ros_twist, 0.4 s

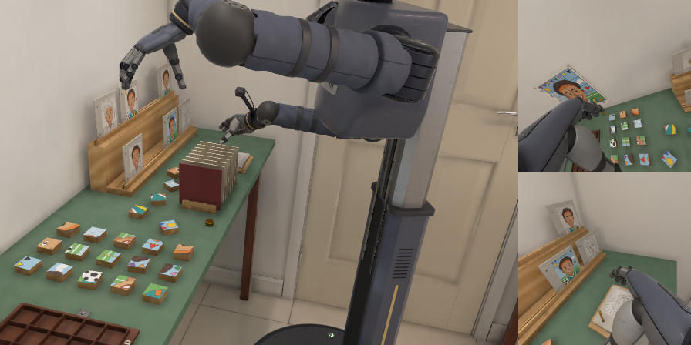R 318 -458 894, 70 -10 -71, -15 -99 -1, 96, tips 15 -29 113, 21 122 114, 4 123 115, -13 123 111, -29 119 91. L 508 -29 1182, 0 0 -100, -100 0 0, 96, tips 15 12 123, 21 -106 124, 4 -106 125, -13 -107 122, -28 -104 102. Base. Camera 466 1025 1470, -17 -89 -42, -98 15 8

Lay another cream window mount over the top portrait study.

right_twist: {linear: {x: -0.001, y: 0.046, z: 0.014}, angular: {x: 0.02, y: -0.40, z: 0.48}}
right_gripper: {position: 0.096}
right_thumb: {thumb_x: 0.000, thumb_y: 0.000, thumb_z: 0.000}
right_index: {index_x: 0.000, index_y: 0.000, index_z: 0.000}
right_middle: {middle_x: 0.000, middle_y: 0.000, middle_z: 0.000}
right_ring: {ring_x: 0.000, ring_y: 0.000, ring_z: 0.000}
right_little: {little_x: 0.000, little_y: 0.000, little_z: 0.000}
left_twist: {linear: {x: 0.000, y: 0.000, z: 0.000}, angular: {x: 0.00, y: 0.00, z: 0.00}}
left_gripper: {position: 0.096}
left_thumb: {thumb_x: 0.000, thumb_y: 0.000, thumb_z: 0.000}
left_index: {index_x: 0.000, index_y: 0.000, index_z: 0.000}
left_middle: {middle_x: 0.000, middle_y: 0.000, middle_z: 0.000}
left_ring: {ring_x: 0.000, ring_y: 0.000, ring_z: 0.000}
left_little: {little_x: 0.000, little_y: 0.000, little_z: 0.000}
cmd_vel: {linear: {x: 0.000, y: 0.000}, angular: {z: 0.000}}
